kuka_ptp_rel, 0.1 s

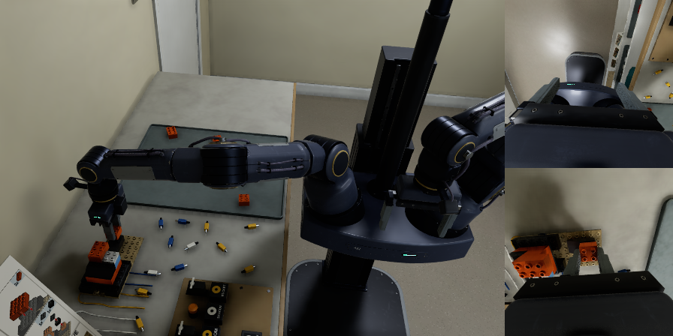R joints 37 55 -78 62 56 77 -7, 245 -728 60, 0 0 -100, -100 0 0, 31. L joints -42 20 10 100 -16 77 58, 308 -21 264, 0 0 -100, 0 -100 0, 110. Torso joints 480. Base. Camera 945 -304 906, -77 -7 -64, -12 99 4

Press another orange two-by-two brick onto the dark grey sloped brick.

R: PTP_REL {A1 0.05, A2 0.08, A3 0.08, A4 0.02, A5 0.04, A6 -0.10, A7 -0.02}
R: GRIP(0.0)
